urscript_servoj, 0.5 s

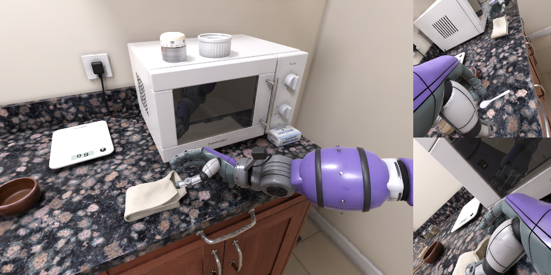R joints 80 68 -80 108 49 9 102, 530 -132 65, 12 97 -21, 99 -13 -2, 59, tips 15 10 124, 21 84 125, 4 84 126, -13 84 122. L joints 110 77 -70 78 122 -85 -62, 480 408 153, 3 -6 -100, -42 90 -7, 44, tips 15 -17 124, 21 -77 125, 4 -76 126, -13 -77 122. Torso joints 423. Camera 170 -37 413, 75 -35 -56, -42 -91 0
servoj([1.3953, 1.1885, -1.3949, 1.8866, 0.8615, 0.1516, 1.7861]) # right
rq_move(100) # right
set_thumb([0.015, 0.010, 0.124]) # right
set_index([0.021, 0.084, 0.125]) # right
set_middle([0.004, 0.084, 0.126]) # right
set_ring([-0.013, 0.084, 0.122]) # right
servoj([1.9247, 1.3447, -1.2130, 1.3551, 2.1326, -1.4816, -1.0900]) # left
rq_move(137) # left
set_thumb([0.015, -0.017, 0.124]) # left
set_index([0.021, -0.077, 0.125]) # left
set_middle([0.004, -0.076, 0.126]) # left
set_ring([-0.013, -0.077, 0.122]) # left
set_torso([0.423])

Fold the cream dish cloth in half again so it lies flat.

servoj([1.5675, 1.2649, -1.5862, 1.8617, 0.7329, 0.2526, 1.9702]) # right
rq_move(97) # right
set_index([0.021, 0.083, 0.125]) # right
set_middle([0.004, 0.085, 0.126]) # right
set_ring([-0.013, 0.085, 0.122]) # right
set_ring([-0.013, -0.076, 0.122]) # left
